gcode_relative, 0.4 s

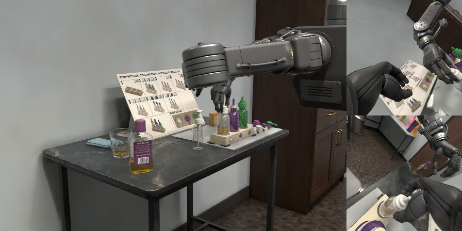R 444 10 144, 1 -3 -100, -13 99 -3, 44, tips 12 11 105, 20 67 105, 5 68 106, -8 33 55, -18 33 50. L 475 137 222, 48 -43 -77, -57 51 -64, 14, tips 13 -26 105, 17 -53 105, 4 -53 106, -11 -53 102, -23 -55 92. Base. Camera -310 1153 397, 65 -73 -20, -75 -66 -1

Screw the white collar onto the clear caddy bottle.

T1 G91 G1 X-0.9 Y1.2 Z1.1 A0.4 B0.1 C5.6 S43.8
T2 G91 G1 X-0.2 Y0.8 Z0.0
